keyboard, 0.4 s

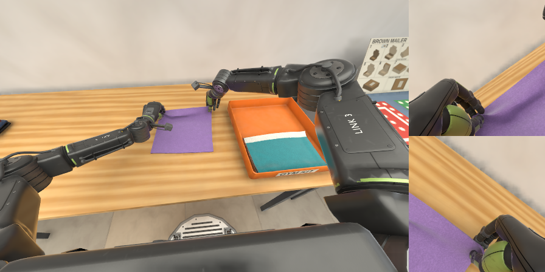R 26 477 547, -8 99 -12, -13 11 98, 0, tips 16 44 122, 21 57 125, 4 56 124, -12 52 122, -28 54 109. L -213 478 518, 5 80 59, 1 59 -80, 0, tips 15 -43 122, 21 -57 126, 4 -56 125, -13 -50 121, -27 -52 109. Base. Head -5 52. Camera 526, 0 79 61, 100 0 0

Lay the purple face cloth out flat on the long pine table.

R> f14 w14 k3 l1 thumb 0 1 0 L> a1 f14 w13 i1
